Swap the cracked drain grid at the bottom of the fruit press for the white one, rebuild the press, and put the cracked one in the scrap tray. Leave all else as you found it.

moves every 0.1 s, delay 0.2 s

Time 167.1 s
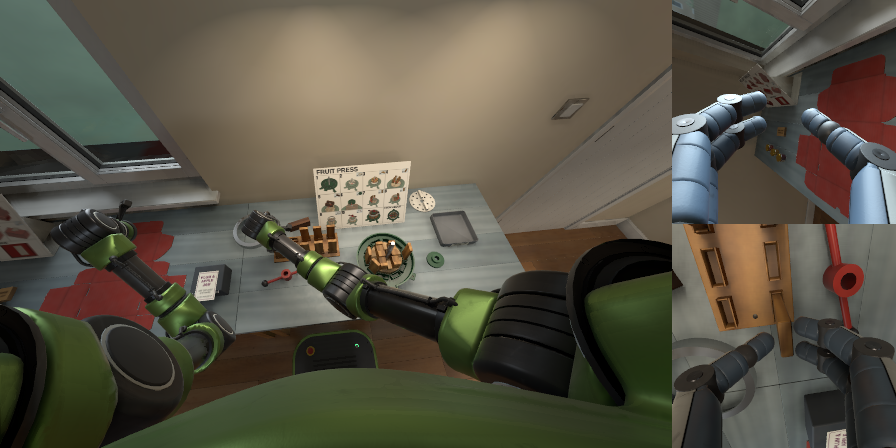C559 R439702349501599490510490401018t500483645i512517646m488517647e509637284 L331638335417535544546587517029t500524645i512477646m488478647e422651259 E494559

R531447492500508501500t500499500 L503507490511483486500
R550458488500513502500 L505508490511483486500
R563469484500516502500 L506508490510483486500
R572480482500518502500 L508508491510483486500
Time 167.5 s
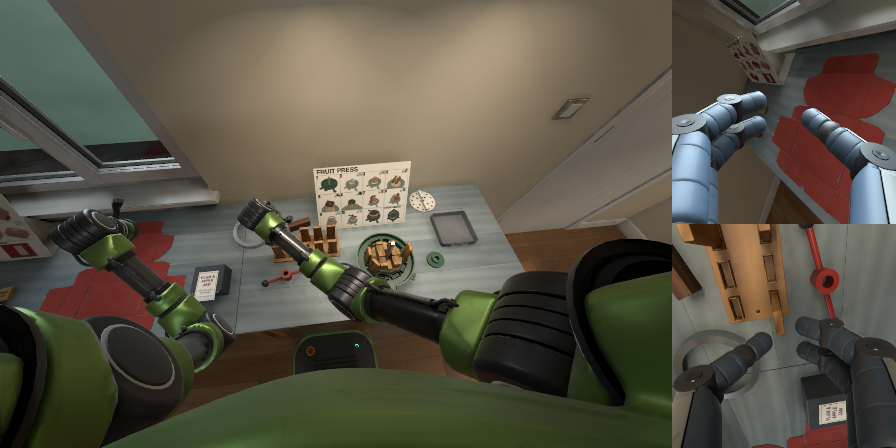C559 R446685347499600490504490401020t500481645i512518646m488518647e515641281 L332641332416543533553577536029t500524645i512477646m488478647e423651259 E494559

R574488482500520502500 L508509491510482485500
R575493483500520502500 L509509492509482485500
R575497483500521502500 L510510492509483485500
R574498483501520502500 L511510492509483485500
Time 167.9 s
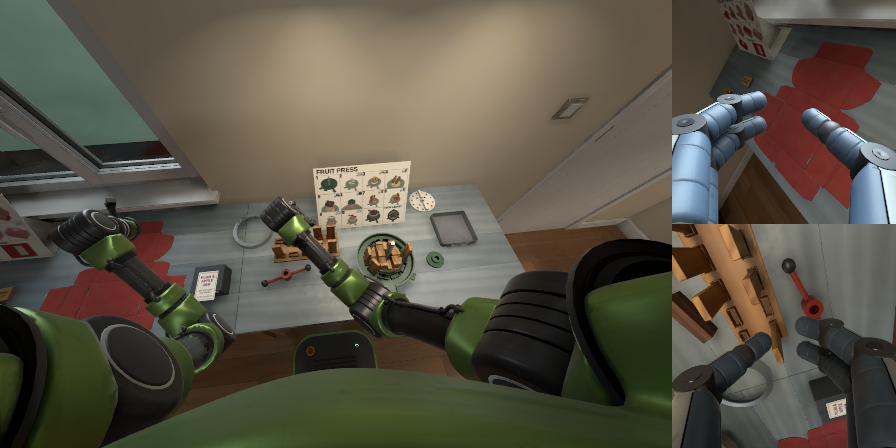C559 R468680342494599491484491402020t500481645i512518646m488518647e528649273 L333644329418553522556563554029t500524645i512477646m488478647e422651259 E494559

R574498482501521502500 L512510492509483484500
R575496481501520502500 L513510493509483484500
R576495481501520502500 L513510493508483484500
R577495482501520502500 L515510494508483484500
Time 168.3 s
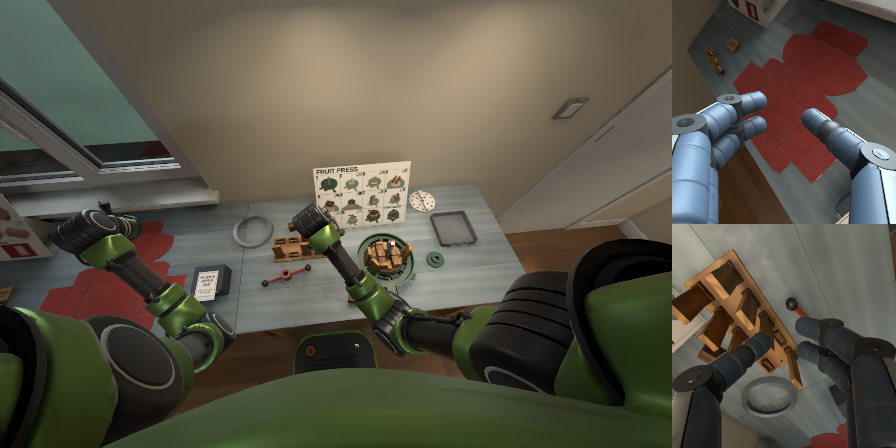C559 R490679337490599494464491407020t500481645i512518646m488518647e542654263 L337648327425565513554548569029t500524645i512477646m488478647e422651259 E494559

R577496482502520502500 L516510495508483484500
R576497482502521502500 L517510496508483484500
R575500482502520502500 L518510497508484483500
R572508482502520501500 L519510497507484483500
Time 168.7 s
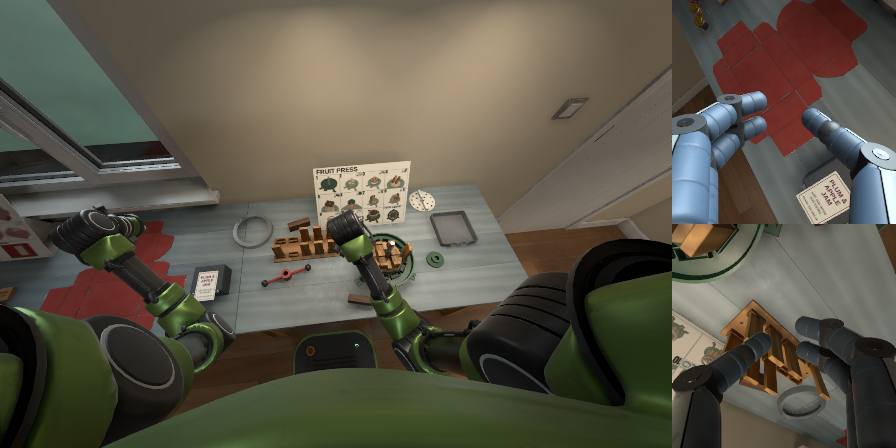C559 R513678332486599499445491417020t500481645i512518646m488518647e553656250 L341652325436576506547533582029t500524645i512477646m488478647e422651259 E494559

R567518484502518501500 L520509498507484483500
R551532487502514500500 L521508498506483483500
R533543492501509500500 L522507499506483483500
R517545495 L523506500506483482500
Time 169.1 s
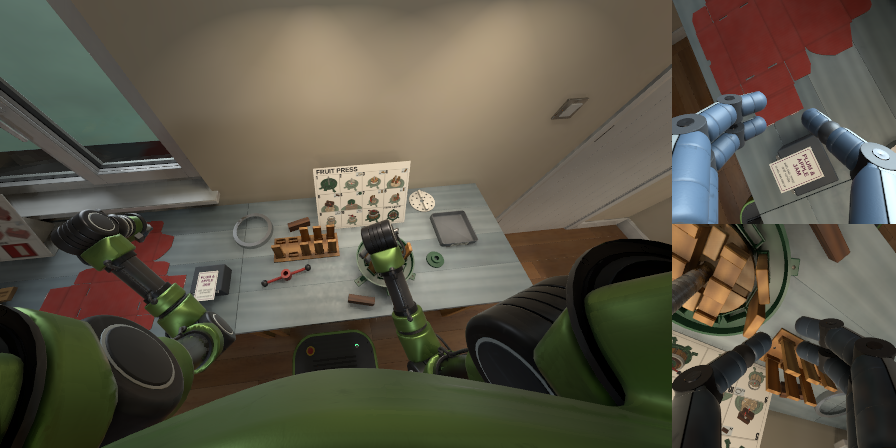C559 R534682327484599503430491429020t500481645i512518646m488518647e558655236 L347655325450587502536519591029t500524645i512477646m488478647e422651259 E494559

R508539498 L521504501506485483500
R503526499 L516502501505489487500
hold
L505500499501497497500
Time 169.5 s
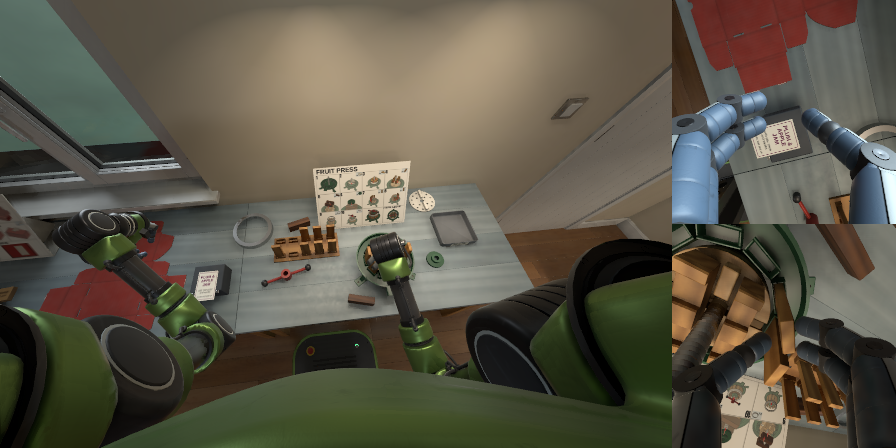C559 R538695326484599504427491432020t500481645i512518646m488518647e559654231 L354657325466594501523507597029t500524645i512477646m488478647e422651259 E494559

hold
hold
L501499499
hold
